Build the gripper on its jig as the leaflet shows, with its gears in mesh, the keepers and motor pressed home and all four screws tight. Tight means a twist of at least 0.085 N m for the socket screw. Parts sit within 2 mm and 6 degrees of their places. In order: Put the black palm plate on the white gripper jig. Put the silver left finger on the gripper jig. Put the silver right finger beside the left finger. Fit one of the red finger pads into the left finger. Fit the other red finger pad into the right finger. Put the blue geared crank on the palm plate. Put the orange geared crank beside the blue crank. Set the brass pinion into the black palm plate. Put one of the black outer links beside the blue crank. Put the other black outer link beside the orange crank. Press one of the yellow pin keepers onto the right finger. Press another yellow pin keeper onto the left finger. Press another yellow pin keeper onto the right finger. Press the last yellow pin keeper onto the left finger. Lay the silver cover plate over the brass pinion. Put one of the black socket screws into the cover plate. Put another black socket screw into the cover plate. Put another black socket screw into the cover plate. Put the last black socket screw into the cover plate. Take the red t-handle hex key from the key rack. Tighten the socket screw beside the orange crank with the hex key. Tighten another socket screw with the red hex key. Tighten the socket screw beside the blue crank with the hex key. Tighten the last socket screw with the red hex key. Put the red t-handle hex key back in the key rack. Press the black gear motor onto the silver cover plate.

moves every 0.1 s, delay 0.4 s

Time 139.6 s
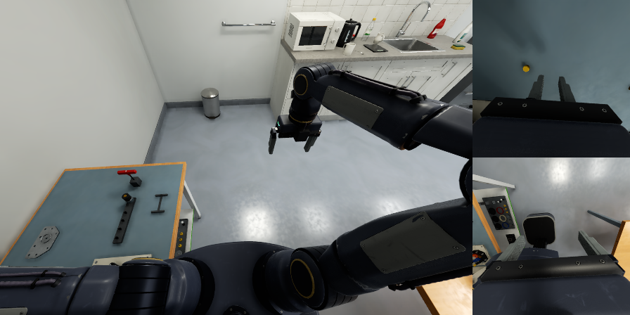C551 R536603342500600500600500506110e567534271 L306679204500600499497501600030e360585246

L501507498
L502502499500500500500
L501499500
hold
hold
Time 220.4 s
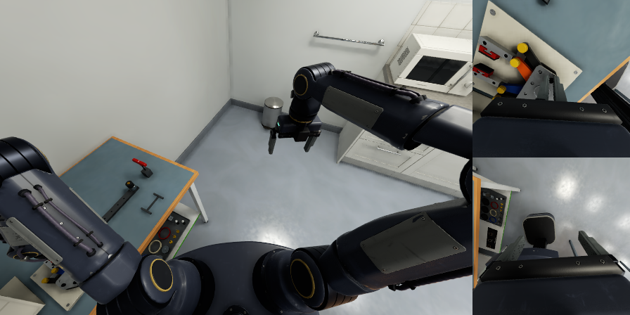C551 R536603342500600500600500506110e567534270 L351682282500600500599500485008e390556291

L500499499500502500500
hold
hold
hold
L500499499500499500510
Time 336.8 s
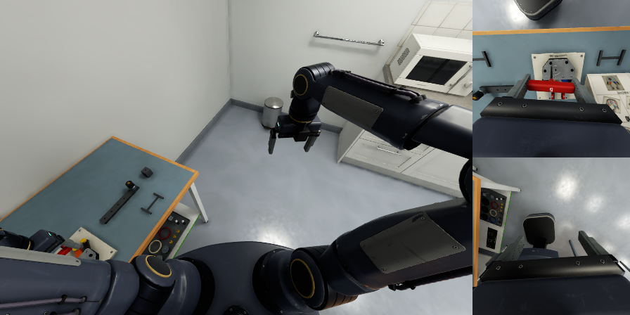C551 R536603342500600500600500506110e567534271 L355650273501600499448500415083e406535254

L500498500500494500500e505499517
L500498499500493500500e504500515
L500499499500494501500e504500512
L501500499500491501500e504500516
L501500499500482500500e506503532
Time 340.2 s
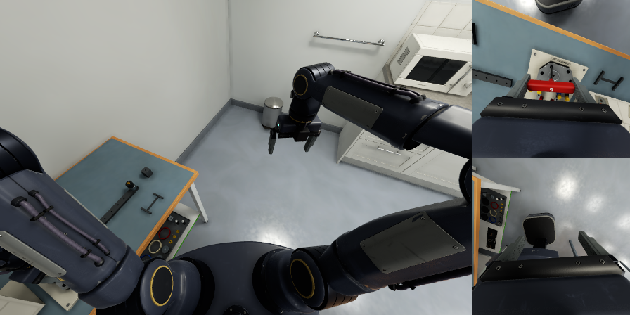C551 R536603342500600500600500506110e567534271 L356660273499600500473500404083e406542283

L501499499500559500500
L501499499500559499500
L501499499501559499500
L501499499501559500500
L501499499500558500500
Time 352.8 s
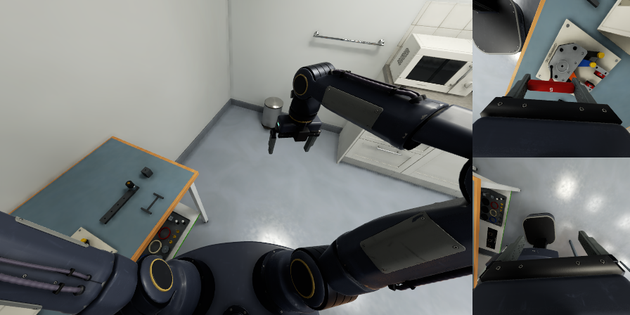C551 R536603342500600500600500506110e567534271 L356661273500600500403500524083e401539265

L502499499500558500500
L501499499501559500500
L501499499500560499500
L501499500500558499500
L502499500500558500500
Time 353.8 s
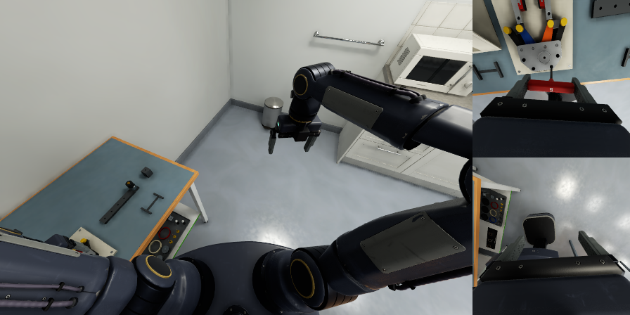C551 R536603342500600500600500506110e567534271 L356661273499600500578501563083e400539259

L502499499500559499500
L502498499500556499500
L502496499500535500500
L502493499500509500500
L501493499500477500500
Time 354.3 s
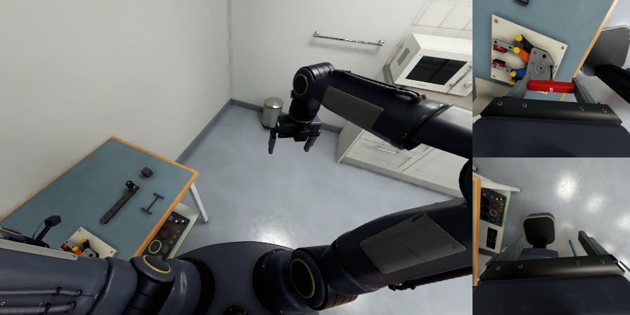C551 R536603342500600500600500506110e567534271 L356661273499600500591501460083e400539257

L500496499499453500500
L500498499499442500500
L500499499500442500500
L500499499500441500500
L501499499500442500500
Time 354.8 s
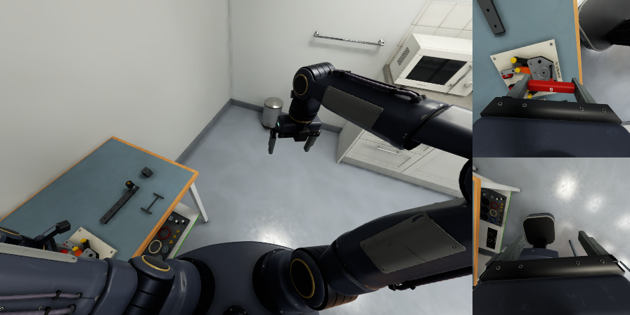C551 R536603342500600500600500506110e567534271 L356659273499600500583501445083e401538257

L501499499500441500500
L501499499500441500500
L500499500500442500500
L500499500501441500500
L501499499501440500500
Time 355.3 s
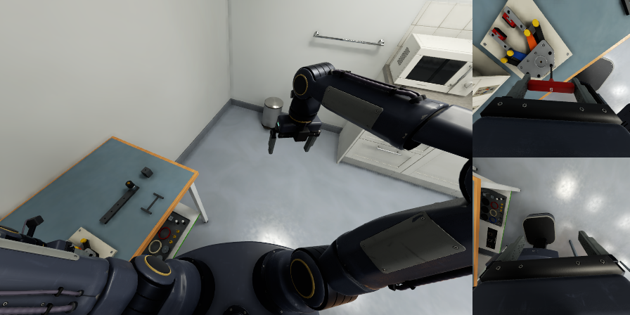C551 R536603342500600500600500506110e567534271 L356659273500600499587501550083e401538258

L501499499500441500500
L501499499500440500500
L501499499500441500500
L501500499500441500500
L500500499500440500500
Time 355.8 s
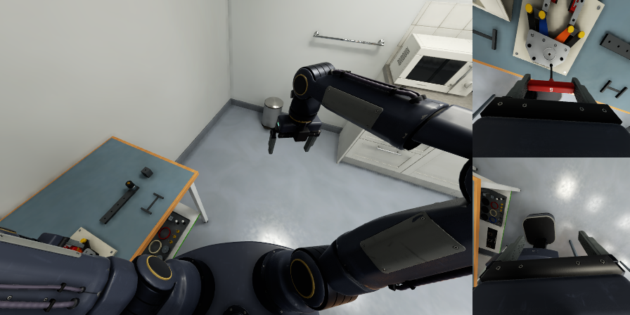C551 R536603342500600500600500506110e567534271 L356659273501600500494500600083e401538260

L500499499500440500500
L501499499500440500500
L501499499500441500500
L501499499500441500500
L501499499500441500500e502500503
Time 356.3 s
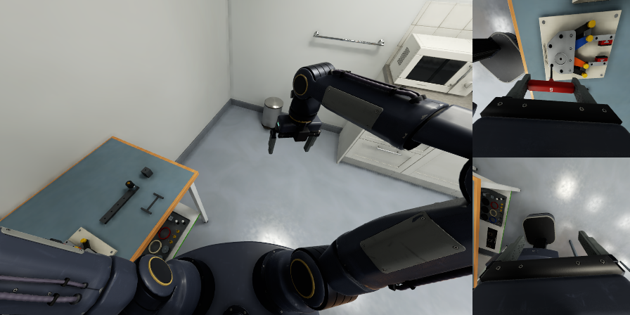C551 R536603342500600500600500506110e567534271 L356659273501600501407500538083e402538263

L501499500500442500500
L501500499500447500500
L501500499500458500500
L500500499500470500500e502501514
L500500499500482500500
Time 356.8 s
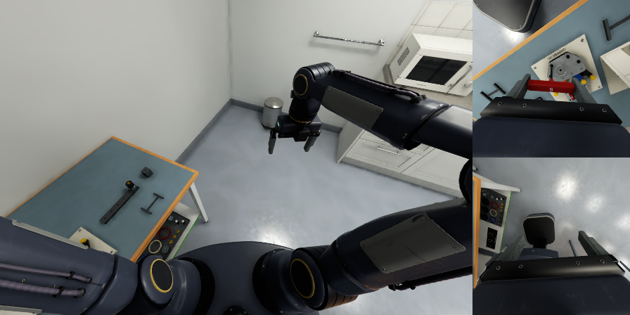C551 R536603342500600500600500506110e567534271 L356658273500600501425501433083e403538266

L500501499500491500500e501502513
L501502499
L501504500e499503509
L501505499e498504510
L501503499
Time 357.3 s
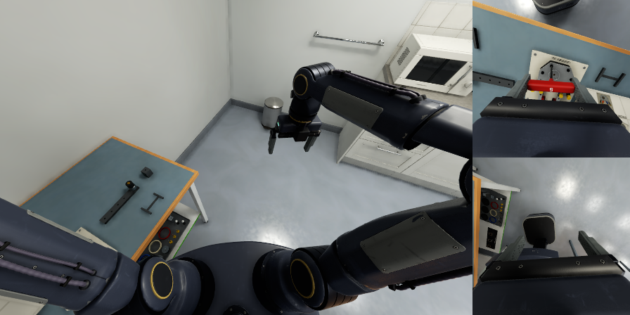C551 R536603342500600500600500506110e567534271 L356659273500600501476501403083e404539272

L501501499500500500500
hold
hold
L501500499500525499500
L501499499500549499500
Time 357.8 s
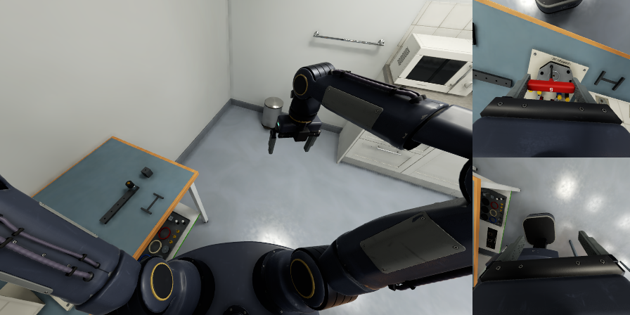C551 R536603342500600500600500506110e567534271 L356661273499600501477501403083e404540275

L501499499500558499500
L501499499500559500500
L501499499500560500500
L501499499500558499500
L501499499500559499500
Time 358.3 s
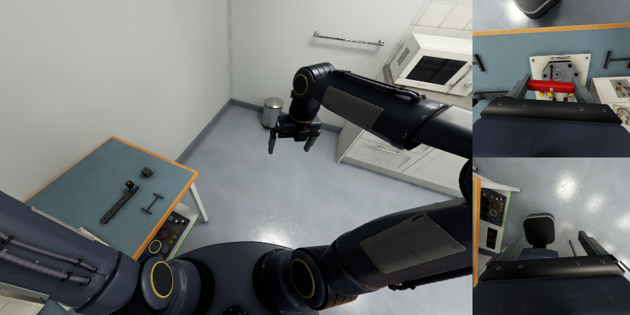C551 R536603342500600500600500506110e567534271 L356661273500600500428500431083e403539271

L501499499501559499500
L501499499501558500500
L501499499500559500500
L501499499500558500500
L501499499500559499500
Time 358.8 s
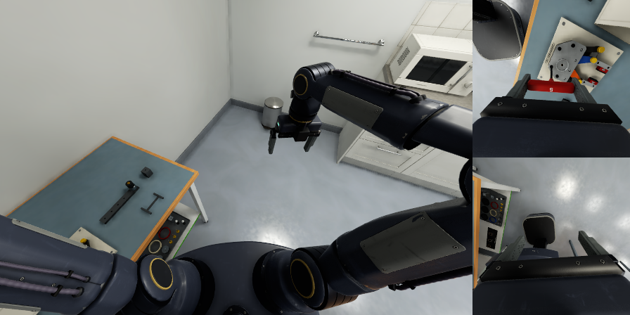C551 R536603342500600500600500506110e567534271 L356661273500600500406500534083e401539265

L501499500500558499500
L501499500500559500500
L502499499500560500500
L502499499501559500500
L502499499500559499500
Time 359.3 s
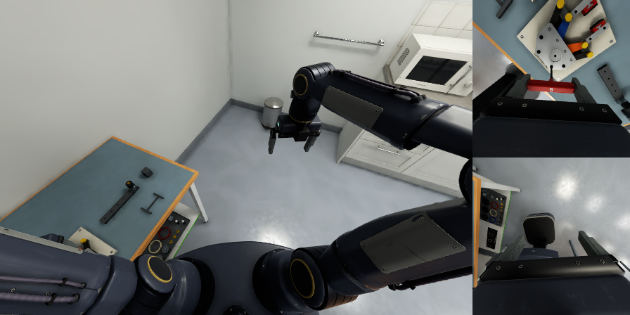C551 R536603342500600500600500506110e567534271 L356661273500600500478500597083e400539262

L501499500500559499500
L502499500500558499500
L502499499500559500500
L502499499500559500500
L502499499500558499500
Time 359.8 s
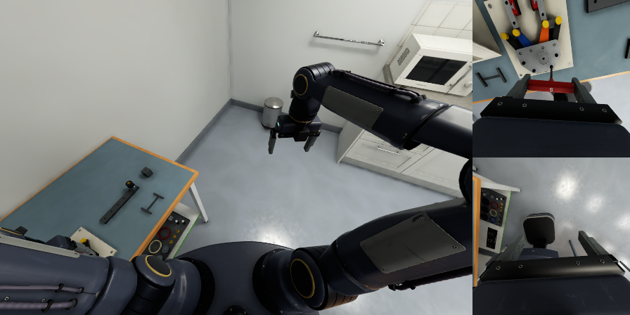C551 R536603342500600500600500506110e567534271 L356661273499600500584501554083e400539259

L502499499500559499500
L502498499500555499500
L502496499499534500500
L502493499499509500500
L501493499500477500500
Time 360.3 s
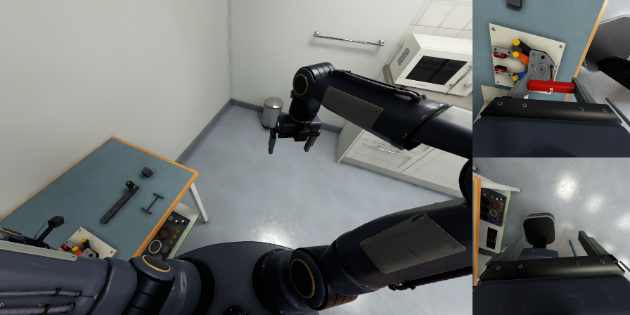C551 R536603342500600500600500506110e567534271 L356661273499600501586501449083e399539257

L500496499500453500500
L500498499500442500500
L500499499500441500500
L500499500500441500500
L501499500500441499500
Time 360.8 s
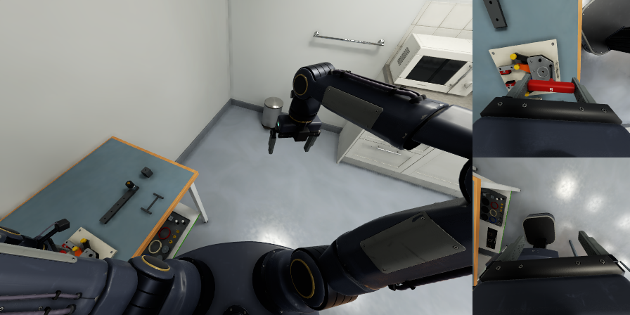C551 R536603342500600500600500506110e567534271 L356659273499600500589501454083e401538256

L501499499500441499500
L501499498500441500500
L501499499500442500500
L501499499500441500500
L500499499500441500500
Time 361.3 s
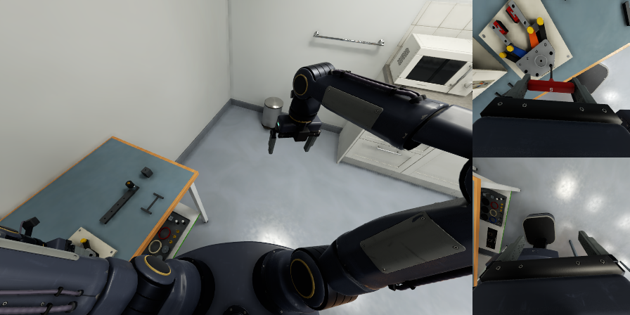C551 R536603342500600500600500506110e567534271 L356659273501600499580500560083e401538258

L500499499500440500500
L500499499500440500500
L501499499500440500500
L501500499500441500500
L501500499500440500500
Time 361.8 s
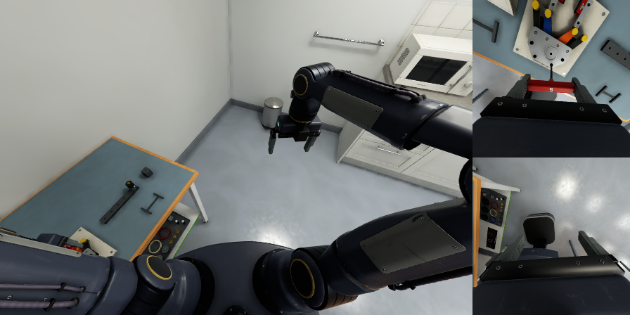C551 R536603342500600500600500506110e567534271 L356659273501600500483500599083e401538260

L501499499500441500500
L501499500500440500500e501499501
L501499499500442500500
L501499498500441500500
L501499499500441500500
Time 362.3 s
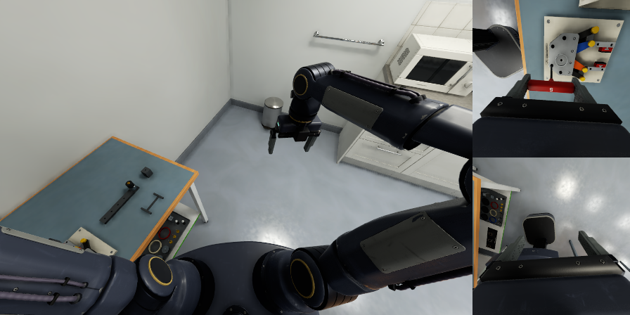C551 R536603342500600500600500506110e567534271 L356659273501600501404500527083e402538263

L500499500500442500500
L500500500500449500500
L500500499500458500500
L501500499500470500500
L501501499500482500500e502502510
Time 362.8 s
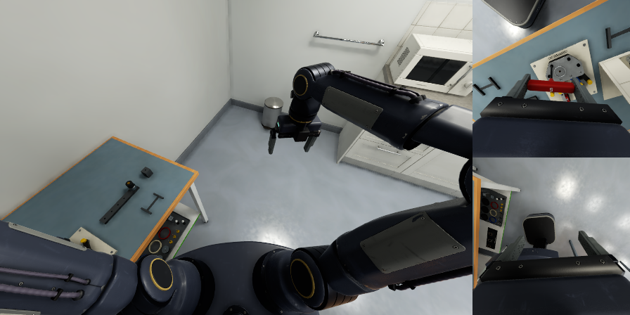C551 R536603342500600500600500506110e567534271 L356659273500600501426501433083e403538264

L501501499500492500500
L500501500e500502508
L500503499e498503510
L501505499e497503510
L501504499
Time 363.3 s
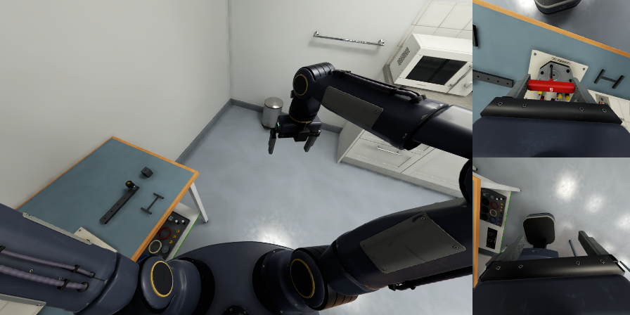C551 R536603342500600500600500506110e567534271 L356659273499600501477501403083e404538269

L501501499500499500500
hold
hold
L501500499500523499500
L501500499500546499500
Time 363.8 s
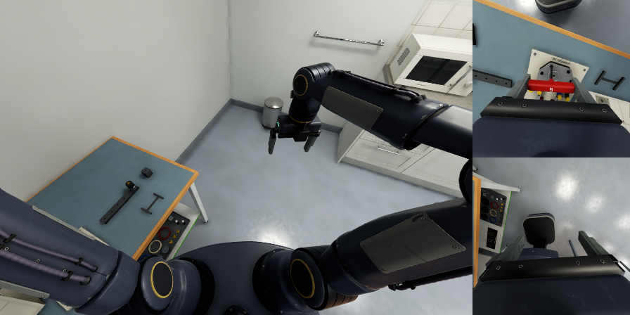C551 R536603342500600500600500506110e567534271 L356661273499600501477501403083e403540273

L501500499500555499500
L501500499500556500500
L501500499500554500500
L501500499500553500500
L501500499500555499500
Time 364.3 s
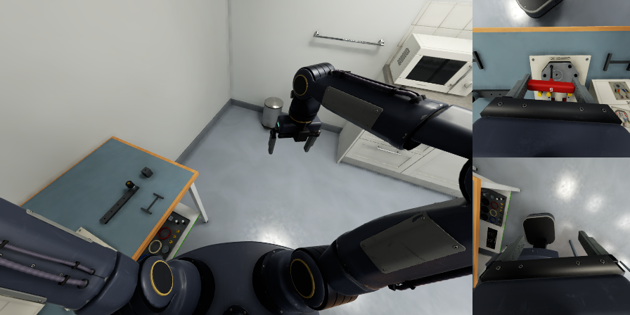C551 R536603342500600500600500506110e567534271 L356661273500600500430500428083e402539270

L501500499500555499500
L501500499500554500500
L501500499501554500500
L501500499500554499500
L501500499500553499500
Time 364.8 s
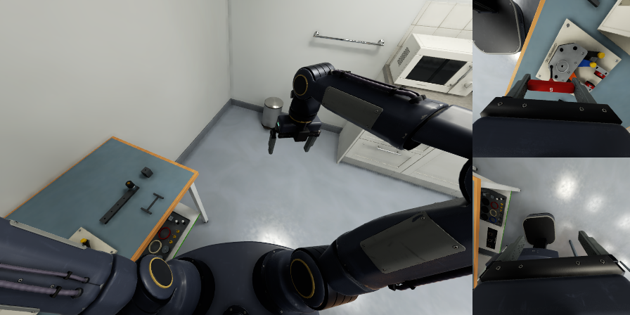C551 R536603342500600500600500506110e567534271 L356661273500600500403500523083e401539265

L501500499500555500500
L501500499500555500500
L501500500500554500500
L501500500500554499500
L501500500500555499500
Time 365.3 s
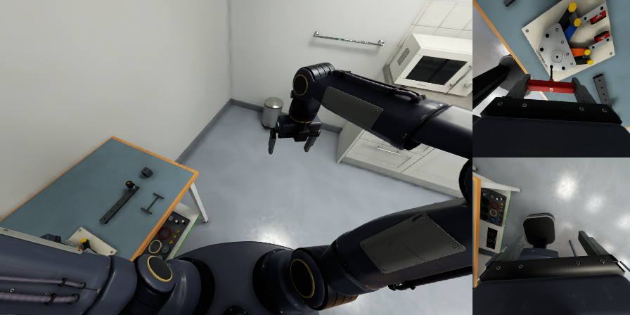C551 R536603342500600500600500506110e567534271 L356661273500600500459500591083e400539262

L501500499500554500500
L502500499500555500500
L502500499500555500500
L501500499500554499500
L501500499500555499500
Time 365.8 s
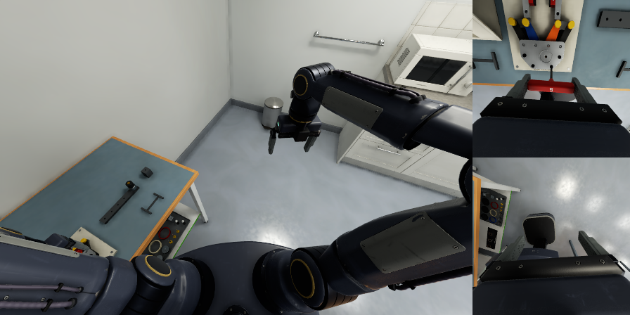C551 R536603342500600500600500506110e567534271 L356661273499600500565501576083e399539259

L502500499500554499500
L502500499500553500500
L502500499500546500500
L502500499500539499500
L502500499500529499500
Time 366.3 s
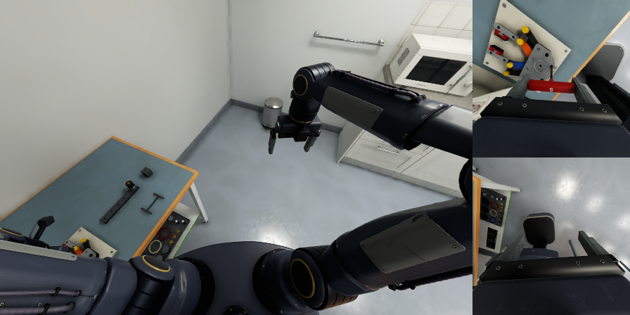C551 R536603342500600500600500506110e567534271 L356661273499600501598501483083e399539257

L502500499500520499500
L502500499500511499500
hold
hold
L502499499499495500500
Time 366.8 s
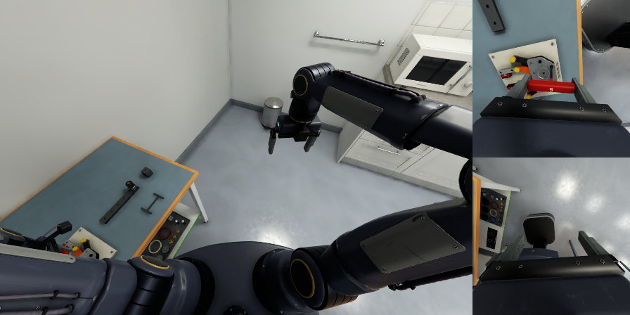C551 R536603342500600500600500506110e567534271 L356661273499600501569501427083e399539256

L502497500499490500500
L502489501500491500500
L502479505
L503475521500498499500
L505478538500497500500
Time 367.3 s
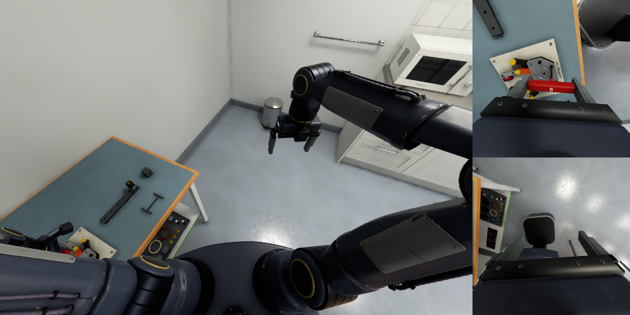C551 R536603342500600500600500506110e567534271 L356661273498600500571501430083e399539256

L507485551500496500500
L509493556500496500500
L509497559500495500500
L509498559501495500500
L509498559501496500500
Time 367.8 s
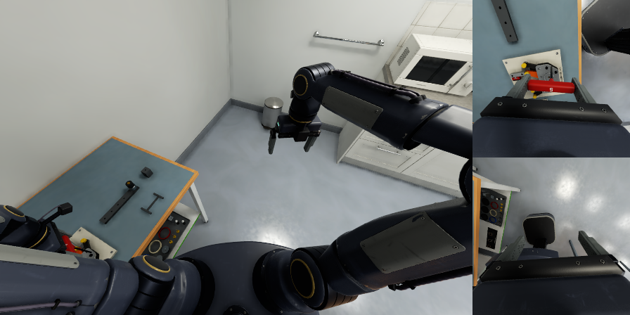C551 R536603342500600500600500506110e567534271 L358651288499600500576500435083e403537256

L508498557500496500500
L509498558500496500500e486516529
L509498558501496500500
L509498557501496500500
L509497559501496500500
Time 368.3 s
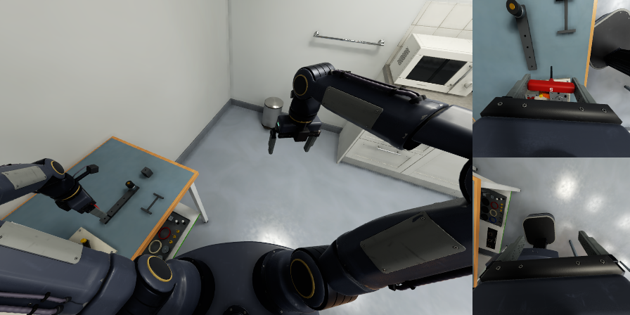C551 R536603342500600500600500506110e567534271 L363650318499600499581500441083e397541265

L509498558500496500500
L509498558500496500500
L509498555501496501500
L508499549501496501500
L506503540501497500500
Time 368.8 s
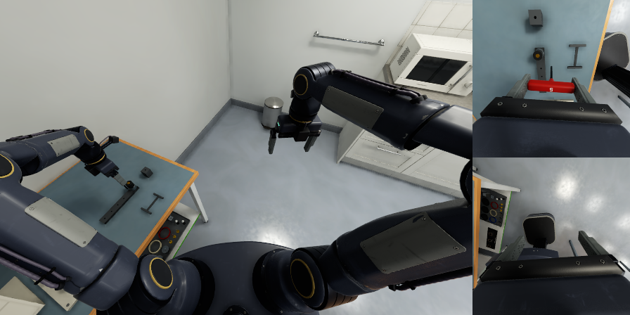C551 R536603342500600500600500506110e567534270 L369649353500600499585499448083e392553288

L505509530500498500500
L503511517
L501510507
L500505501501499500500
hold
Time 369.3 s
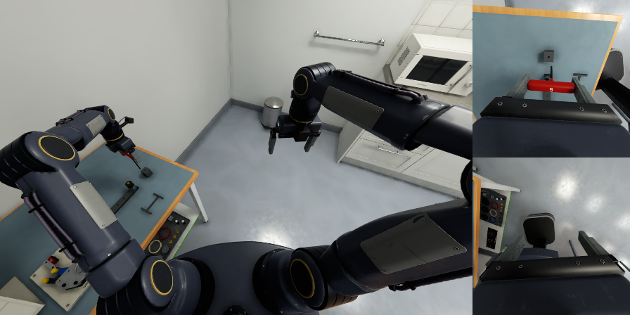C551 R536603342500600500600500506110e567534270 L373651377500600499589500453083e394567307

hold
hold
hold
hold
L499507500
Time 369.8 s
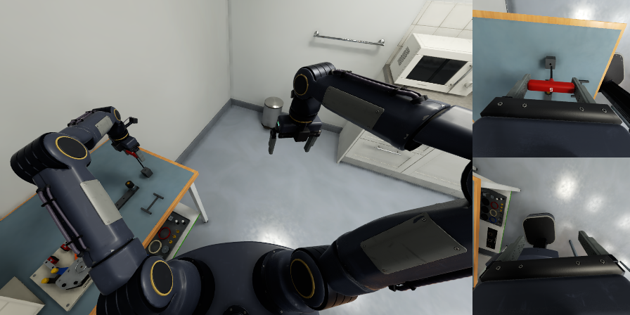C551 R536603342500600500600500506110e567534270 L373654379500600499589500454083e395569309

L499514500500499501500
L499515500
L500510499
L500506499
L501503499
L501501499
hold
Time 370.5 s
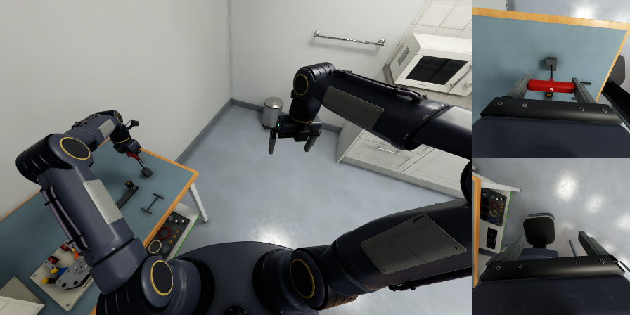C551 R536603342500600500600500506110e567534270 L372659380499600499589501455083e394572310

hold
L501506499
L501514499
L500518499
L500517499
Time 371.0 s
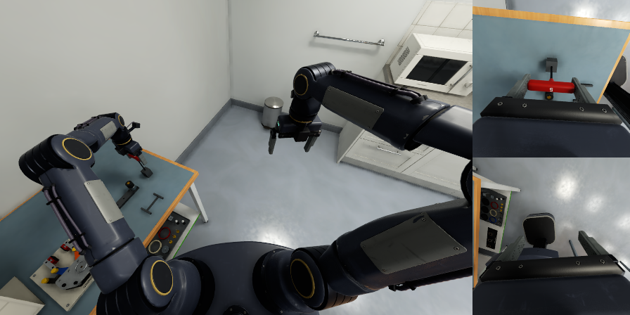C551 R536603342500600500600500506110e567534270 L372661380499600499589501455083e394572310

L500513499
L500509499
hold
hold
L501500499501500500513
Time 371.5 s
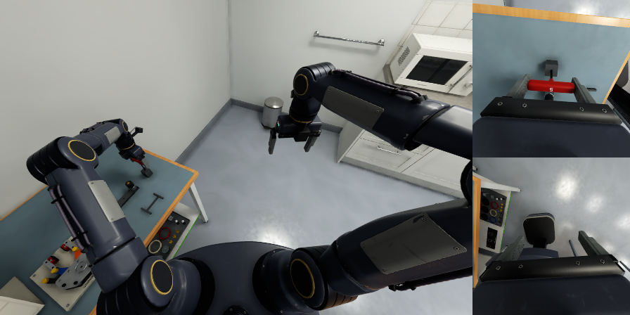C551 R536603342500600500600500506110e567534270 L372670380499600499589500455083e393576312

hold
L501500499500500500500
hold
hold
hold
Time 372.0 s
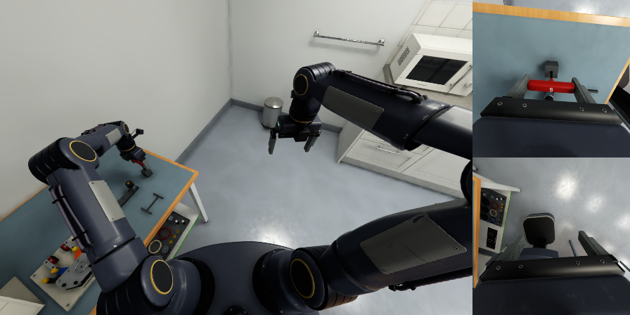C551 R536603342500600500600500506110e567534270 L372670380499600500589501455083e393576313

hold
hold
hold
L500490499
L500480499
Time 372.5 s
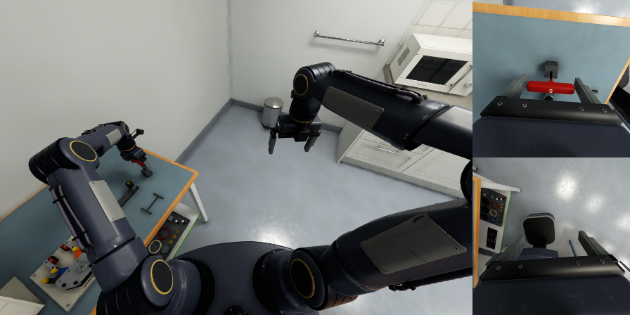C551 R536603342500600500600500506110e567534270 L372671380499600499589501455096e393577313

L501474499
L499476495500500500460
L492485481500500500460
L485496465500500500460
L481508457500499499460
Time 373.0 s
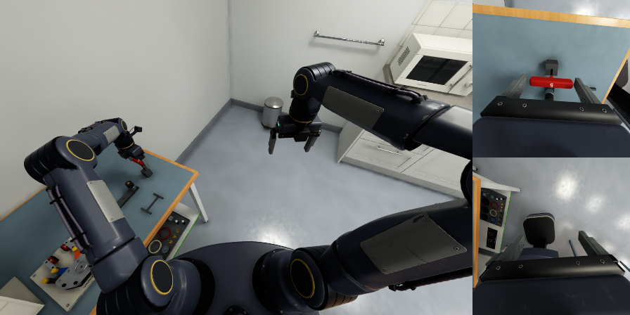C551 R536603342500600500600500506110e567534270 L372664380499600500589501455096e394573311

L482515457500499499466
L486521467
L490523478
L496519488
L499513495
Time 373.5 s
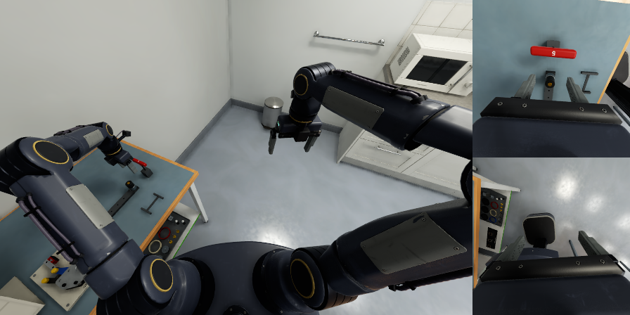C551 R536603342500600500600500506110e567534270 L364664363500600500590500456056e389565300

L500507498
hold
L501499499501500500500
hold
hold
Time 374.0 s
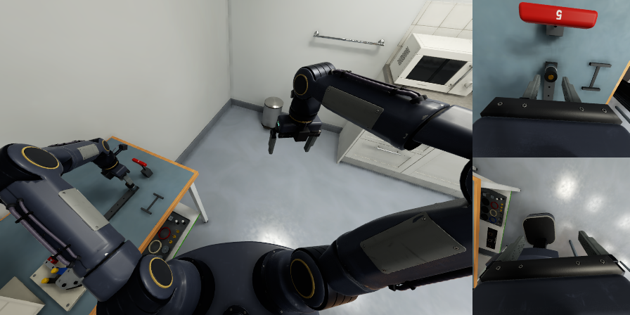C551 R536603342500600500600500506110e567534270 L361673357500600500590500456044e386568299

hold
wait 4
L500506499
L500513500
L500518499
L500518499
